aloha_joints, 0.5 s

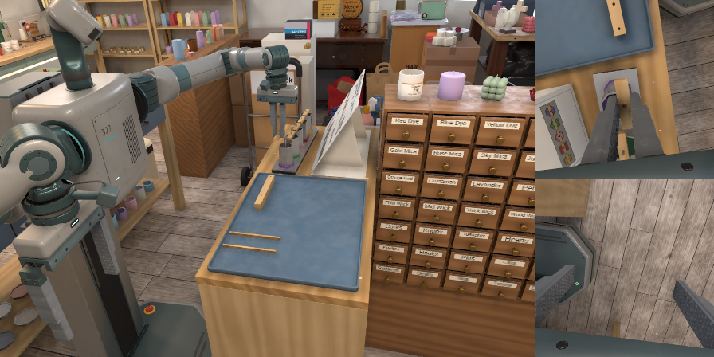R joints 101 94 -69 135 -66 113 -134, 306 -471 238, 0 0 -100, 0 -100 0, 128. L joints 85 70 -72 121 96 -102 -46, 477 390 151, -1 -1 -100, -99 14 1, 15. Torso joints 688. Camera 703 -872 715, -18 85 -50, 98 18 -6
[1.484, 1.217, -1.262, 2.119, 1.672, -1.779, -0.798, 0.12, 1.769, 1.637, -1.201, 2.356, -1.157, 1.970, -2.340, 1.00, 0.688]

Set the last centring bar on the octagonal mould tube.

[1.469, 1.228, -1.266, 2.116, 1.650, -1.764, -0.816, 0.00, 1.769, 1.637, -1.201, 2.357, -1.157, 1.971, -2.340, 1.00, 0.688]
